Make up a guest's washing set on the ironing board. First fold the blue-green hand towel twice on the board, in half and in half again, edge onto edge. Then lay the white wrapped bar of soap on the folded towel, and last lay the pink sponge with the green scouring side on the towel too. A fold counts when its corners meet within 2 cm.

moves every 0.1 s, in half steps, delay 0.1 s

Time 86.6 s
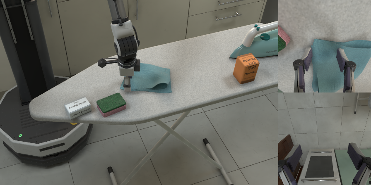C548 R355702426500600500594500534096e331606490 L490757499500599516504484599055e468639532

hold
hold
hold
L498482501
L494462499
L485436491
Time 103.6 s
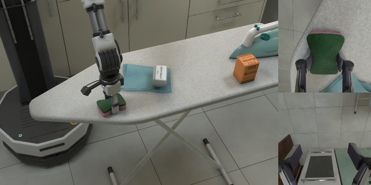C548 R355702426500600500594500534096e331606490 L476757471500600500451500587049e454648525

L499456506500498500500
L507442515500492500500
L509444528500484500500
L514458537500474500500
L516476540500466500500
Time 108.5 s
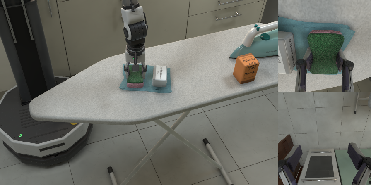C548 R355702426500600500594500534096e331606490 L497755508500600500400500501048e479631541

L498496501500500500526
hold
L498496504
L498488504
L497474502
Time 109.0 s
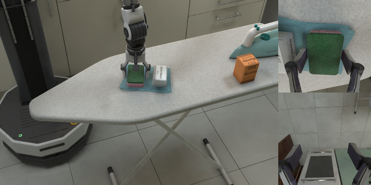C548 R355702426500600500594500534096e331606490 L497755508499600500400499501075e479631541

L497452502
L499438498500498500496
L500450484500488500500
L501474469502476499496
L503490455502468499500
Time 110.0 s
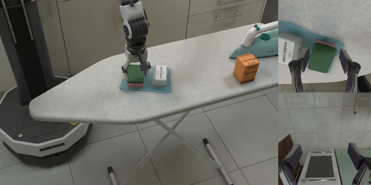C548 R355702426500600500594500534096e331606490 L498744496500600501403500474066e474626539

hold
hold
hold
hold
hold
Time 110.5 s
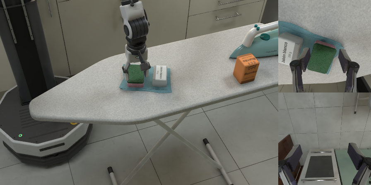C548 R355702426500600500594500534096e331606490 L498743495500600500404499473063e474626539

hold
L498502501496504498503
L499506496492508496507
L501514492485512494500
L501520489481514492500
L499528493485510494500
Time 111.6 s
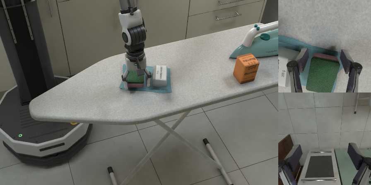C548 R355702426500600500594500534096e331606490 L499755493504599487402502482070e475633538

L498520501
L497516502
L498508501
L497504502500500500504
hold
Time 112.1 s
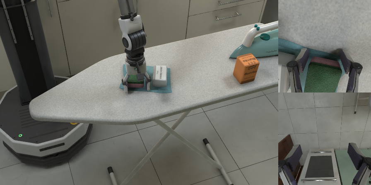C548 R355702426500600500594500534096e331605490 L499759493504599487402502482070e475638537

L500504503500502500507
hold
L501502502500502500503
L501502502
L500502503498502501500
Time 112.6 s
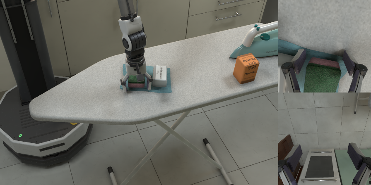C548 R355702426500600500594500534096e331606490 L499760493504599487401502484081e475639537

L500502503
hold
L498502501500500500500
hold
hold
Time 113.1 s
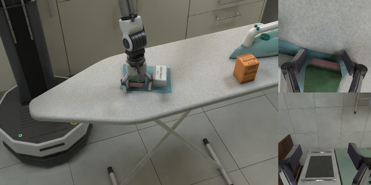C548 R355702426500600500594500534096e331606490 L499760493504599486401502484081e475639537

hold
L498494501
L498486501
L498474501
L498458504
L498438504
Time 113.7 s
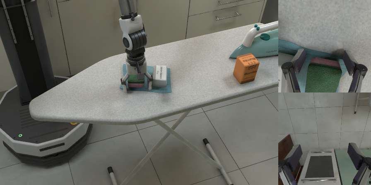C548 R355702426500600500594500534096e331606490 L499758493504599487401502484081e475637537

L497422505500500500505
L493414508506504501500
L488412514510508503511
L488410517512512503500
L486414518514512505500
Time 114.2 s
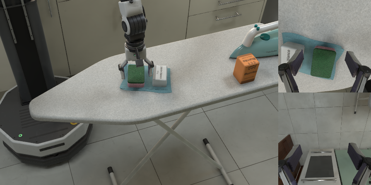C548 R355702426500600500594500534096e331606490 L498741494503599489401501487093e475622541

L488430517512508503500
L490448513510506503500
L493472508
L497488502
hold
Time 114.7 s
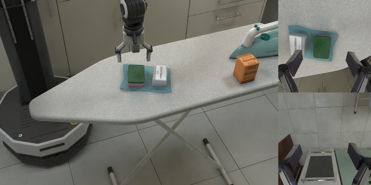C548 R355702426500600500594500534096e331606490 L496725497500600496400500494092e474610546

hold
hold
hold
hold
L497498502
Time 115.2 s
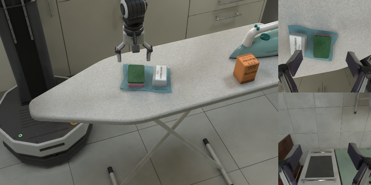C548 R355702426500600500594500534096e331606490 L496725497500600497400500494092e474610546

hold
L497498502
hold
hold
hold
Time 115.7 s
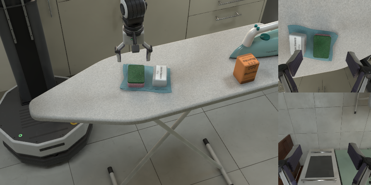C548 R355702426500600500594500534096e331606490 L496726497500600497400500494092e474610546

hold
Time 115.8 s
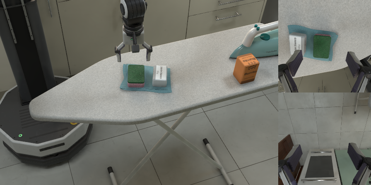C548 R355702426500600500594500534096e331606490 L496726497500600497400500494092e474610546

hold
hold
hold
hold
L497498502
done
